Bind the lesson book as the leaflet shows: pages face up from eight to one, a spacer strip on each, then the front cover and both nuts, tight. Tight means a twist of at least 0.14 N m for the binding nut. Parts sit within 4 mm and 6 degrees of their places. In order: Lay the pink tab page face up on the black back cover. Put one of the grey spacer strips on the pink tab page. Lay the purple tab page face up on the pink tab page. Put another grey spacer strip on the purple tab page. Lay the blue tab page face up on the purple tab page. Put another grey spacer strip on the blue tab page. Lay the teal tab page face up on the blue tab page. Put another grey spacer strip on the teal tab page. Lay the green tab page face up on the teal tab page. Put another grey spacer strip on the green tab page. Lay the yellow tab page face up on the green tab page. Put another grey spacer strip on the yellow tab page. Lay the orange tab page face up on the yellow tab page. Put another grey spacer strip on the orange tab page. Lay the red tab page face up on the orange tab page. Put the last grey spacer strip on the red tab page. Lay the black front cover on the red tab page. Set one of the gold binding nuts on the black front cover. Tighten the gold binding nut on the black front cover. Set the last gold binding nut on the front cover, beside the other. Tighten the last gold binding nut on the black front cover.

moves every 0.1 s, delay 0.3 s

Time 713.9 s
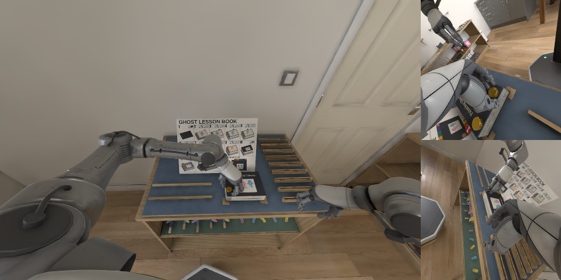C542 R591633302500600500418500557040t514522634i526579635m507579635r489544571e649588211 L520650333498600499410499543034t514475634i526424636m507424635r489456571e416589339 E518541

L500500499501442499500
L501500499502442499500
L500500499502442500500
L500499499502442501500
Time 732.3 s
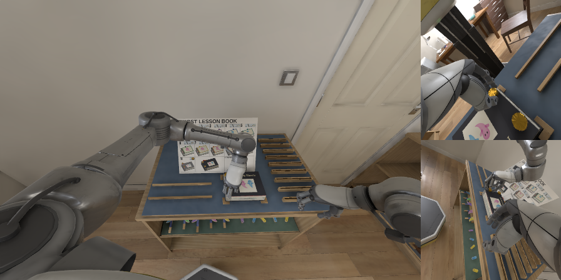C542 R591632302500600500418500557040t514522634i526579635m507579635r489544571e648588210 L521649333500600500539500592017t516468633i527434635m507434635r489454560e450575349 E518541

Lt500487497i498508498m499506498r500499500
Lt500495499i499503499m500502499r500499500
Lt500501500i500500499m501500500r500501500
Li500499500m500499500r500501500
Lt500501500
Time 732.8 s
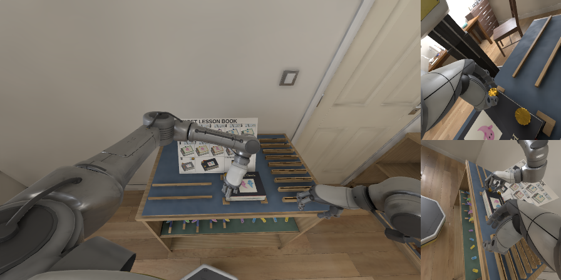C542 R591632302500600500418500557040t514522634i526579635m507579635r489544571e649588210 L521649333499600499544501590018t516468634i527434636m507434635r489453560e454575348 E518541

Li500499500m500499500
Lt500502500i500498500m500498500
Lt499506500i500493500m500493500r500501502
Li499492500m500493500r500501506
Li499495500r500502508
Lt500500501r500501506
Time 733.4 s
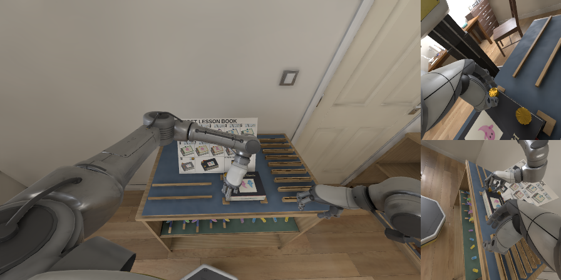C542 R591632302500600500418500557040t514522634i526579635m507579635r489544571e648588211 L521649333499600499545501590023t515470634i527431636m507431635r489454560e454575348 E518541

Lt500499500r500501505
hold
L498499500500494500500
L498500500500485500500
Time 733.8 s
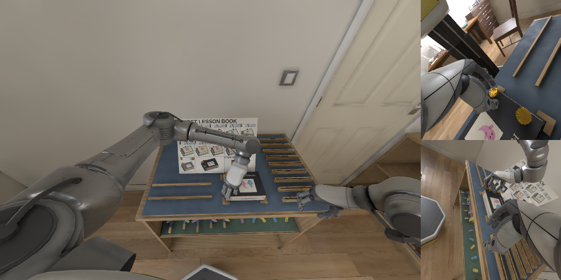C542 R591632302500600500418500557040t514522634i526579635m507579635r489544571e648588211 L521649333499600499545501590035t514475634i526424636m507425635r489456567e454575348 E518541

L498500499501470500500e475502500
L498500499501454499500
L497499499500445499500e449503497
L497499500499442499500
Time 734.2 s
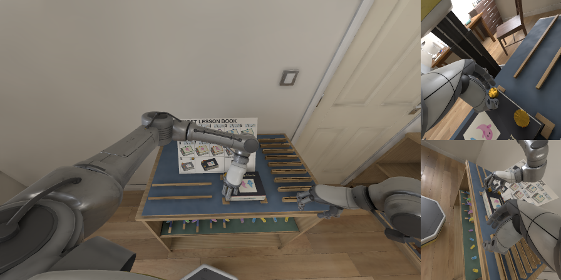C542 R591632302500600500418500557040t514522634i526579635m507579635r489544571e648588211 L521649333499600499536501593034t514474634i526424636m507424635r489457571e451575349 E518541

L498499500500442499500
L499500499500442499500
L499500498500443498500
L498499498500444498500
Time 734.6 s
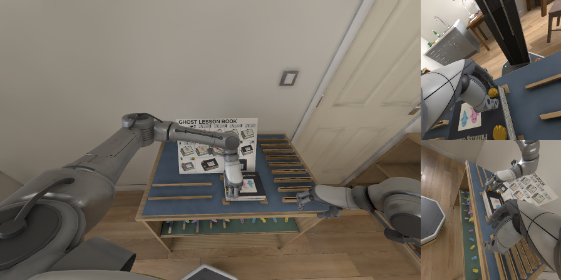C542 R591633302500600500418500557040t514522634i526579635m507579635r489544571e649588210 L521650333499600500466499594034t514474634i526424636m507424635r489457571e433576347 E518541

L498499497500444498500
L499499497501443498500e474561463
L500499498501442498500
L500499499502441498500
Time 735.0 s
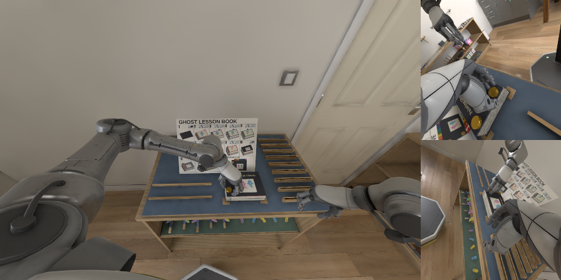C542 R591633302500600500418500557040t514522634i526579635m507579635r489544571e649588210 L520650333498600500409498541034t514474634i526424636m507424635r489457571e415580342 E518541

L500500499502441499500
L500500499502441500500
L501500499502441500500e552552471
L500499499502442501500i500502500
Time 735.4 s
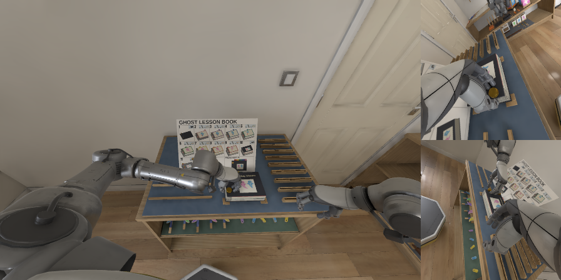C542 R591633302500600500418500557040t514522634i526579635m507579635r489544571e649589211 L521650332500600498404499472034t514474634i526424636m507424635r489457571e409605327 E518541

L500499498501458501500t501496500i500506499m500504500
L499499497501480501500t501495500i500506499
Li500505500m500504500
Lt501496500i500504500m500505500
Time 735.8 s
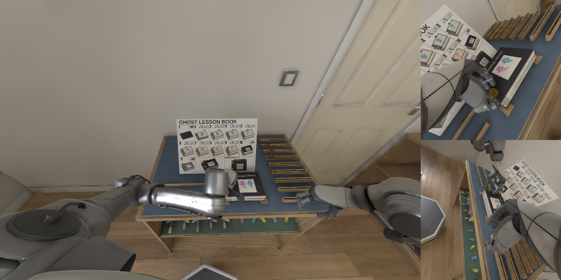C542 R591633302500600500418500557040t514522634i526579635m507579635r489544571e649589211 L521650333502600499465500406034t514474634i526425636m507424635r489457571e427627314 E518541

L499499500t501497500i500504500
L500499499500500501500t501496500i499500500m500505500
Lt500501500m500505500
Lt500496499i499503499m500502499
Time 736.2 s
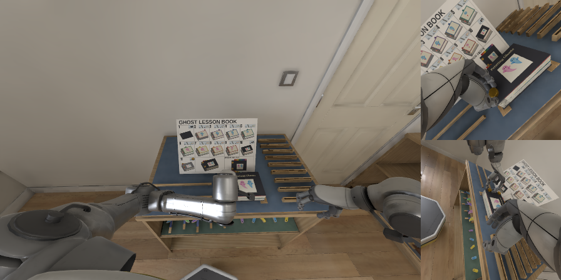C542 R591633302500600500418500557040t514522634i526579635m507579635r489544571e648589211 L521650332501600500482501402024t515470634i526431635m507429635r489457571e433631311 E518541

Lt501489497i499507498m499504497r500499498
Lt502482495i499510497m499507496r500500497
Lt501487497i499507499m500505498r500500497
L499499500500514500500t500489497r500500497
L499499500500532500500t500489497i499507498r500500497e464477519
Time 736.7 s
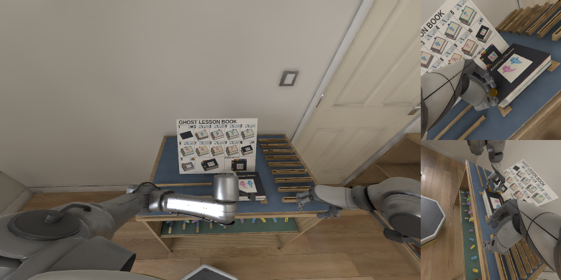C542 R591633302500600500418500557040t514522634i526579635m507579635r489544571e648589211 L521650332500600500482500402020t515468634i525432635m507432635r489457570e433630312 E518541

L499500500500544499500t500489497r500500497
L499500500500548499500t500486496m500505498r500499497
L499499500499549499500t501484496i499507498m500506498r500499497
L499499499499549499500t501483495r500499497e466449528
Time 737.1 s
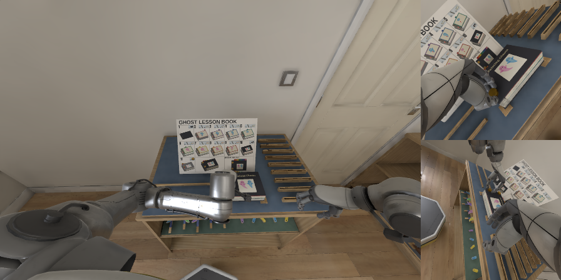C542 R591633302500600500418500557040t514522634i526579635m507579635r489544571e648589211 L521650332500600500469500405018t516467634i525433636m507433635r489456567e427627315 E518541

L499499499499549499500t501483495
L499499500499549499500t500484495r500499498
L499499500498548499500t500484495m499507497
L499499500498548499500t500484495r499498499
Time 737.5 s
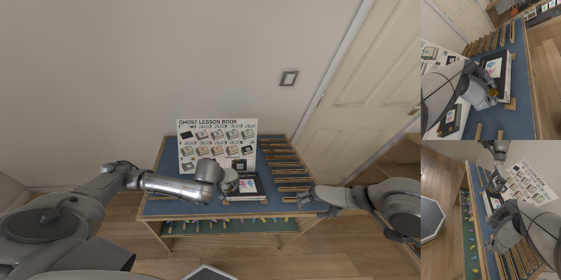C542 R591633302500600500418500557040t514522634i526579635m507579635r489544571e649589211 L521650332499600501412500452018t516467634i526433635m507433635r489455562e412609325 E518541

L499499500499548499500t500484495e524443531
L499499500499548500500t500484495i499508497
L499499500499548500500t500485495
L499499499499549500500t500485495
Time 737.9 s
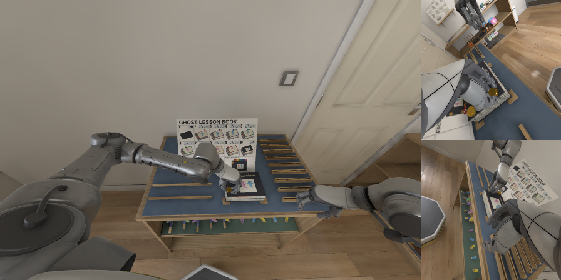C542 R591633302500600500418500557040t514522634i526579635m507579635r489544571e649589211 L521650332499600500400499510017t516467634i526433635m506433635r489454560e411585338 E518541

L499498499499549500500t500485496
L499498499499549501500t499485496
L500499499499549501500t499485496
L500499499500549501500t499485496i498508498
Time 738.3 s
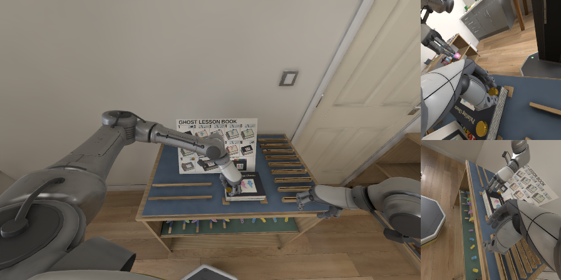C542 R591633302500600500418500557040t514522634i526579635m507579635r489544571e648589211 L520650333500600500429500570017t516466634i526433635m506433635r488453560e424573347 E518541

L499499498500549501500t499485496
L499499498501548501500t499485495e547495501
L499499499500535501500t499485495
L499499499500517501500t499484495m501506498
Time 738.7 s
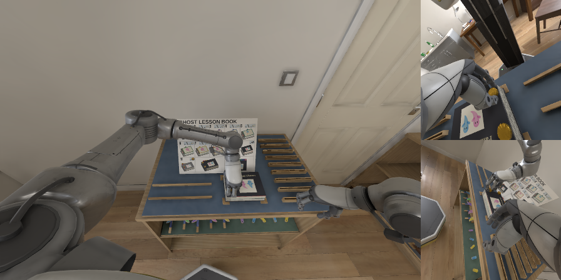C542 R591633302500600500418500557040t514522634i526579635m507579635r489544571e648588210 L521650333501600499498501600017t516466634i526433635m506433635r488453560e441574349 E518541

Lt499485495
Lt499484495m500506498
Lt499486496i499507498m500506498
Lt499493498i499503499m500503499
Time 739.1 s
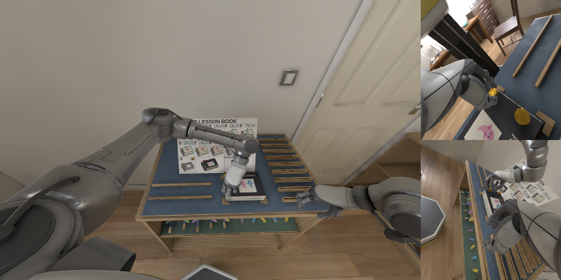C542 R591633302500600500418500557040t514522634i526579635m507579635r489544571e648588211 L521650333500600499543501590017t516467634i526433635m506433634r488453560e453572349 E518541

Lt500501500i500499500m501500500
Lm500499500
Li500499500m500499500
Lt500500499i500499500m500499500
Lt500501500i500498500m500498500
Lt499505500i500494500m500494500r500501502
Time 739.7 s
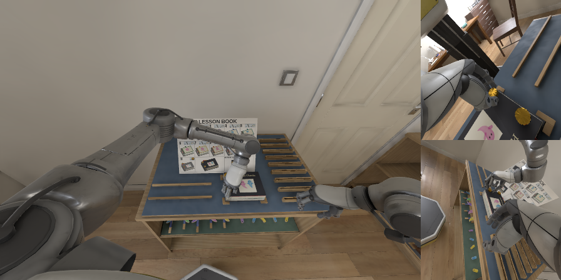C542 R591633302500600500418500557040t514522634i526579635m507579635r489544571e648588211 L521650333500600499545501589020t515469634i526432635m507433635r488453560e454572349 E518541

Lt499507500i500493500m500493500r501502506
Lt499504500r501503507
Lr500502507
Lr500501505
hold
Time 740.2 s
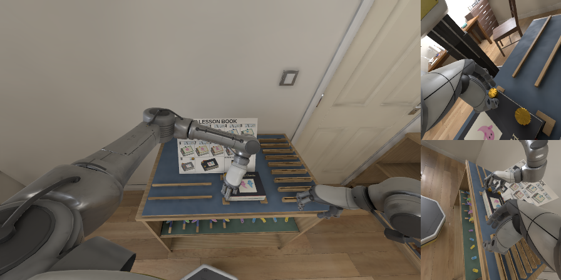C542 R591633302500600500418500557040t514522634i526579635m507579635r489544571e648588211 L521650333500600499545501589033t514475634i526425635m507425635r489455564e454572349 E518541

L499499499500495500500r500500502
L499500499500487500500
L499500500501471500500
L499500500501455500500e462503500
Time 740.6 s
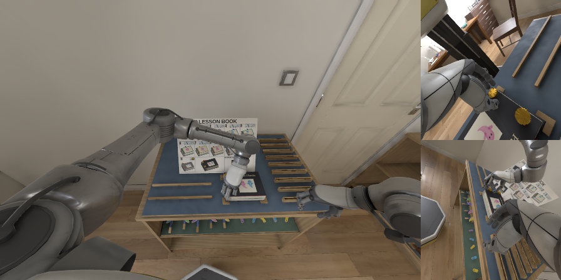C542 R591633302500600500418500557040t514522634i526579635m507579635r489544571e648588211 L521650333500600499544501590035t514475634i526424635m507424635r489456570e454572349 E518541

L498499500500445499500
L498499499500442499500
L498499499500441499500e446499492
L498500500500441499500
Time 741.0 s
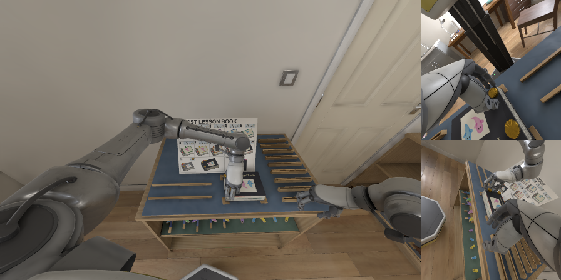C542 R591632302500600500418500557040t514522634i526579635m507579635r489544571e648588211 L521650333499600500499500600035t514475634i526424635m507424635r489456571e445573349 E518541

L498500500500443498500e451506486
L499500497500445497500e452537476
L499498497500444497500e458559466
L499499498501442498500
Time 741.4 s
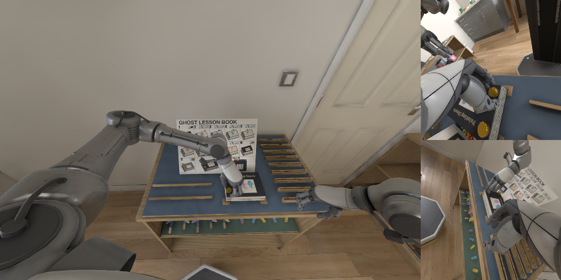C542 R591633302500600500418500557040t514522634i526579635m507579635r489544571e648589210 L520651333498600500426498567035t514475634i526424635m507424635r489456571e425573347 E518541

L499499499501442498500
L500500498502442499500
L500500499502441499500
L500499499502441500500
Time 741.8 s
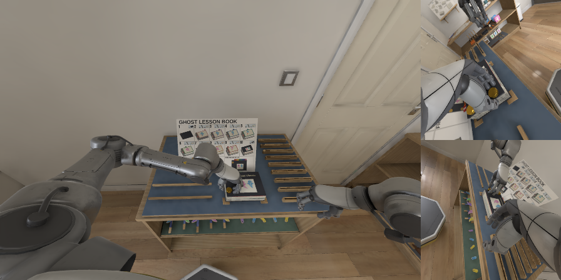C542 R591633302500600500418500557040t514522634i526579635m507579635r489544571e649588210 L521650332499600499400499504035t514475634i526424635m507424635r489456571e409591335 E518541

L500499499502441500500
L500499499502442501500i500501500
L500499498501455501500t501497500i500504500m500504500
L500499498501477501500t501495500i500505500m500505500
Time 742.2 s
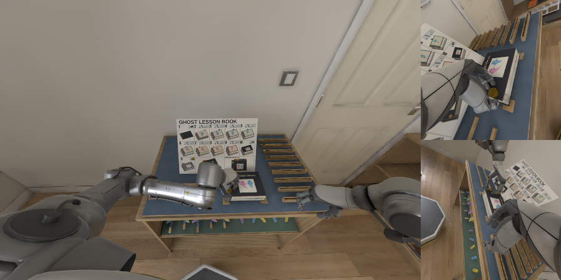C542 R591633302500600500418500557040t514522634i526579635m507579635r489544571e649588211 L521650332501600499436500423035t514475634i526424635m507424635r489456571e416617320 E518541

Li500505500m500505500
Lt501496500i500505500m500505500
Lt501497500i500505500m500505500
Lt501497500i500505500m500505500
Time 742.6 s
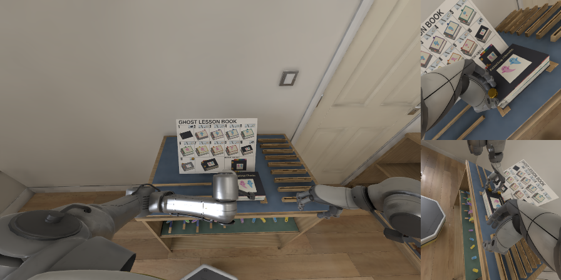C542 R591633302500600500418500557040t514522634i526579635m507579635r489544571e648588211 L521650332502600500482500402027t515471634i526428635m507428635r489456571e433631310 E518541

Lt499500500i499501500m500501500
Lt501492498i499504498m499504498r500500499
Lt501483495i498508497m499508496r500500497
Lt502479493i498510496m499510495
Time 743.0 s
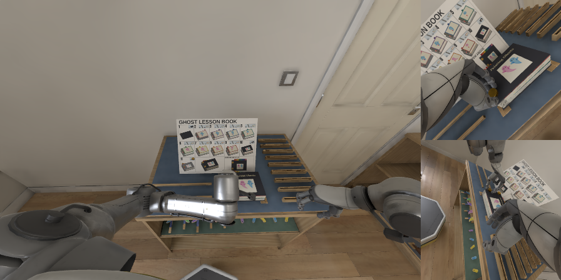C542 R591633302500600500418500557040t514522634i526579635m507579635r489544571e649589211 L521650332501600500482500402021t515469634i526433636m507432636r489456571e434631310 E518541

Lt501480494r500500497
Lt501481494i499511497m500510496r500500497
Lt501481494r500500497
Lt501481494i498510497r500499497
Lt501480494r500499497
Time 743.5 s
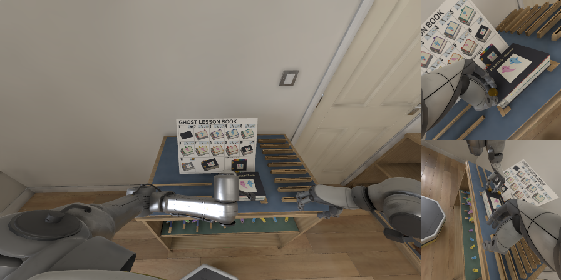C542 R591633302500600500418500557040t514522634i526579635m507579635r489544571e648588211 L521650332501600500482500402018t516467634i525434635m506433635r489456568e434631310 E518541

L498499499500509500500t501480494r500499497e490492508
L498499499500522500500t501480494r500499497
L498499500500531500500t501481494
L498499500500534500500t501481493r500499498e464473518
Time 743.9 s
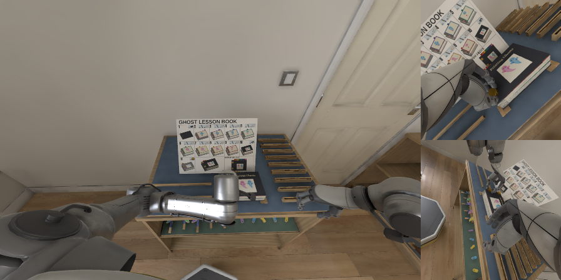C542 R591633302500600500418500557040t514522634i526579635m507579635r489544571e648588211 L521650332501600500482500402018t516467634i526434635m507433635r489455564e434631310 E518541

L498499499500535499500t501480494r500499499
L498499500500535499500t500480494
L498499500499535499500t500480494
L499499500499535499500t500480494
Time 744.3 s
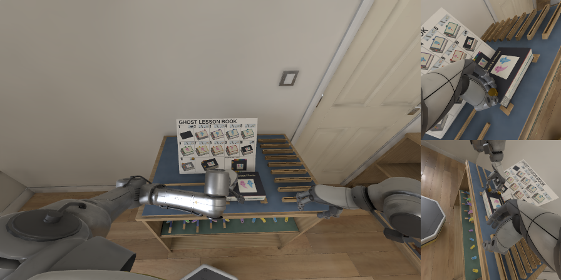C542 R591633302500600500418500557040t514522634i526579635m507579635r489544571e648589211 L521650332500600501447500415018t516467634i525434635m507433635r489454561e423624317 E518541

L499499500499535499500t500480494
L499499500499535499500t500480494
L499499500500534499500t500480493m500509497
L499499500500534499500t500480493
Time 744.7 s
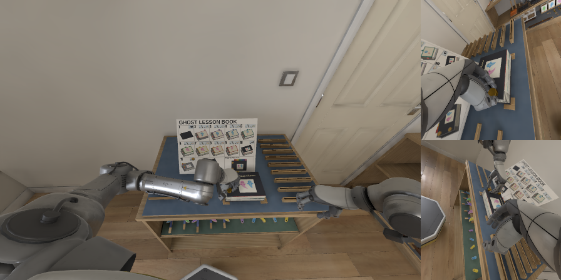C542 R591633302500600500418500557040t514522634i526579635m507579635r489544571e649589211 L521651332500600500417500445018t516467634i525434635m507433635r489454560e412611324 E518541

L499499500499535499500t500480493
L499499500499535500500t500480493
L499499500499534500500t500480493
L499499500499534500500t499480494
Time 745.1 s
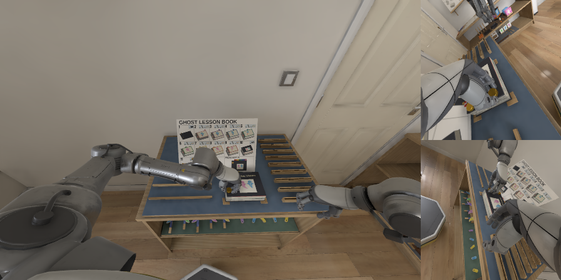C542 R591633302500600500418500557040t514522634i526579635m507579635r489544571e649589211 L521651332500600501400500497018t516468634i525434635m507433635r489454560e409596333 E518541

L499499500499535500500t499480494
L499499500500535500500t499480494
L500498500500535500500t499481494
L500499500499535501500t499481494
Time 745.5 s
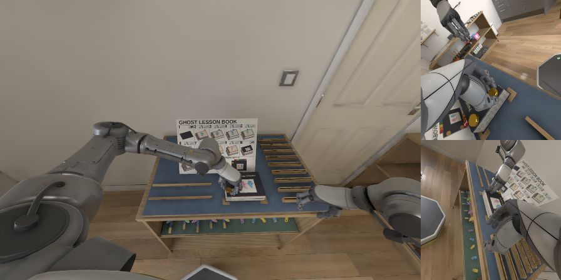C542 R591633302500600500418500557040t514522634i526579635m507579635r489544571e648589211 L520651333500600500410500544017t516467634i525434635m507433635r489454560e415579342 E518541

L500499499499535501500t499481494
L500499499500535501500t499481494
L500499499500535500500t499481494
L500499499500535500500t499481494
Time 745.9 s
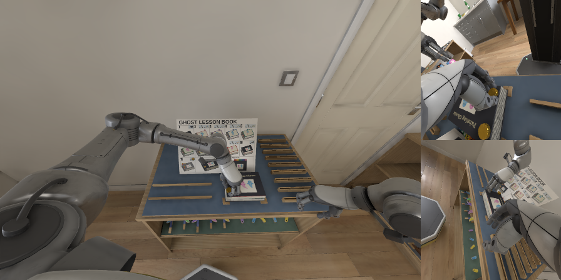C542 R591633302500600500418500557040t514522634i526579635m507579635r489544571e649589211 L521651333500600500441500581017t516467634i525434635m507433635r489454560e426575347 E518541

L500499499500535501500t499481494e537497504
L500499499500535501500t499480493i499510497
L500499499500535501500t498481493
L499499499500535500500t498481494
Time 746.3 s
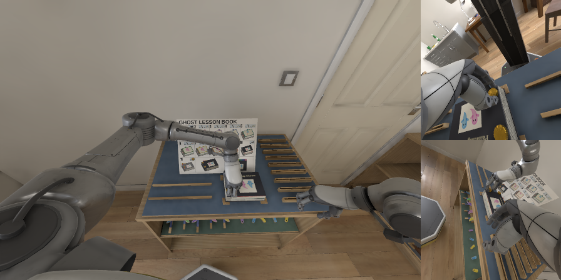C542 R591633302500600500418500557040t514522634i526579635m507579635r489544571e648589210 L521651333501600499486501599017t516467634i525434635m507433635r489454560e438575348 E518541

L499499499501526500500t498481494e525495499
L499499499501513501500t498481494
Lt498481494
L499499499t498481494
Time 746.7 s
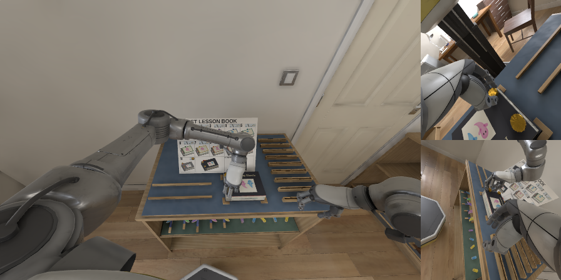C542 R591632302500600500418500557040t514522634i526579635m507579635r489544571e648588210 L521650333500600499534501594017t516467634i526434635m507433635r489454560e451574349 E518541

Lt498482494i498509497
Lt499491498i499504499m500504499
Lt500501500i500501500m500501500
Li500499500m500499500
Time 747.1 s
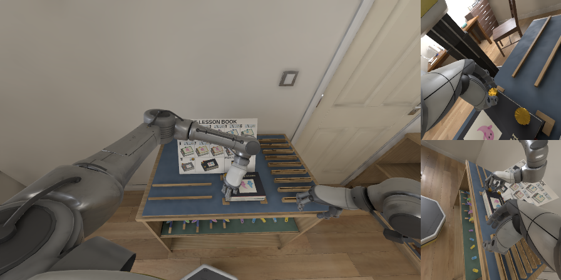C542 R591633302500600500418500557040t514522634i526579635m507579635r489544571e648589210 L521651333499600500545501589017t516467634i526434635m507433635r489454560e454573349 E518541

hold
Lt500500499i500499500m500499500
Lt500501500i500498500m500498500
Lt499505500i500494500m500494500r500501501
Lt499507500i499492499m500492499r500502505
Lt499504500m500495499r500501506
Lt500501500i499497500m500498500r500501506
L499499500500495500500r500501506
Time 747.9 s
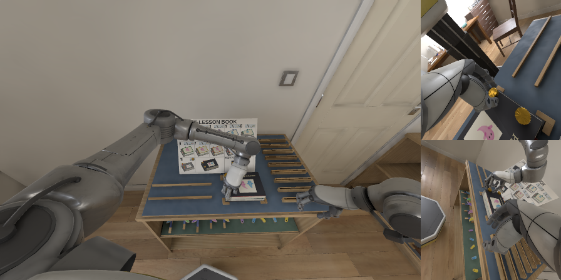C542 R591633302500600500418500557040t514522634i526579635m507579635r489544571e648589210 L521650333499600500545501589025t515471634i527430636m507429636r489454560e455573349 E518541

L499500500500488499500
L498500499500473499500
L498500499500457499500r500500501
L498499499500446500500e452503498
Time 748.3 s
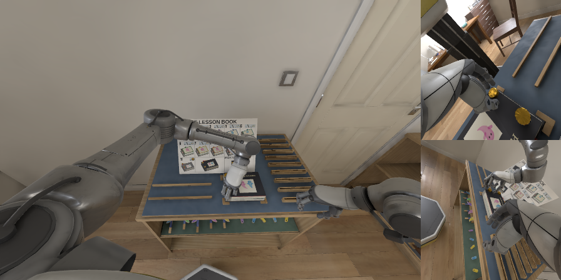C542 R591633302500600500418500557040t514522634i526579635m507579635r489544571e648589211 L521650333499600500543501590035t514475634i526424635m507424635r489456568e454573349 E518541

L498499499500442499500
L498499499500441499500
L498499500500441499500e448499491
L498500500500443498500
